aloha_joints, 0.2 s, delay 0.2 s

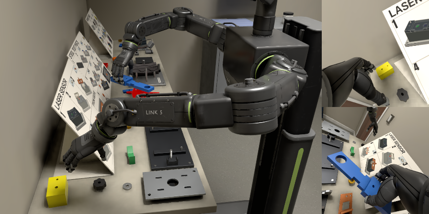R joints 106 65 -103 111 101 -52 -6, 502 -209 183, 0 0 -100, 64 77 0, 44, tips 14 11 105, 17 67 105, 2 67 105, -11 66 102, -22 62 91. L joints 109 53 -120 93 80 -40 58, 621 253 143, 2 -26 -97, -99 -10 0, 74, tips 12 4 104, 17 -83 106, 3 -83 106, -11 -83 102, -23 -82 89. Torso joints 686. Base. Camera 509 919 644, -12 -88 -47, -99 13 0
[1.906, 0.927, -2.089, 1.615, 1.390, -0.703, 1.013, 0.92, 0.012, 0.004, 0.104, 0.017, -0.083, 0.106, 0.003, -0.083, 0.106, -0.011, -0.083, 0.102, -0.023, -0.082, 0.089, 1.857, 1.140, -1.806, 1.940, 1.759, -0.908, -0.113, 0.54, 0.014, 0.011, 0.105, 0.017, 0.067, 0.105, 0.002, 0.067, 0.105, -0.011, 0.066, 0.102, -0.022, 0.062, 0.091, 0.686, 0.000, 0.000, 0.000]

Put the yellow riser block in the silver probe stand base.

[1.782, 0.743, -2.082, 1.304, 1.538, -0.605, 0.857, 0.92, 0.012, 0.004, 0.105, 0.017, -0.082, 0.106, 0.003, -0.083, 0.106, -0.010, -0.084, 0.102, -0.024, -0.083, 0.088, 1.867, 1.140, -1.799, 1.938, 1.769, -0.921, -0.113, 0.36, 0.014, 0.045, 0.095, 0.017, 0.048, 0.101, 0.002, 0.056, 0.102, -0.011, 0.061, 0.102, -0.023, 0.062, 0.091, 0.680, 0.000, 0.000, 0.000]
